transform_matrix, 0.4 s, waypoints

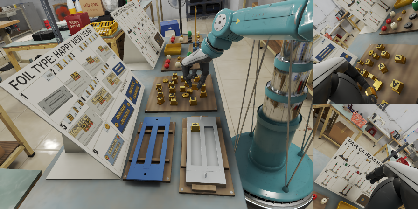R 464 -89 320, 0 0 -100, 100 0 0, 96, tips 15 -12 123, 21 106 124, 4 106 125. L 313 250 47, 0 0 -100, -99 17 0, 5, tips 15 -33 124, 15 -62 125, 6 -45 65. Base. Camera 170 822 379, 38 -73 -56, -92 -38 -13
right matrix: -0.001 1.000 0.000 0.464 1.000 0.001 0.000 -0.089 0.000 0.000 -1.000 0.320; gripper: 0.096; thumb: 0.015 -0.012 0.123; index: 0.021 0.106 0.124; middle: 0.004 0.106 0.125
left matrix: -0.171 -0.985 0.000 0.313 -0.985 0.171 -0.004 0.250 0.004 -0.001 -1.000 0.047; gripper: 0.005; thumb: 0.015 -0.033 0.124; index: 0.015 -0.062 0.125; middle: 0.006 -0.045 0.065
base: 0.000 0.000 0.000

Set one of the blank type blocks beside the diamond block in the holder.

left matrix: -0.130 -0.992 0.000 0.308 -0.992 0.130 -0.004 0.262 0.004 -0.001 -1.000 0.048; gripper: 0.000; thumb: 0.015 -0.038 0.123; index: 0.017 -0.055 0.123
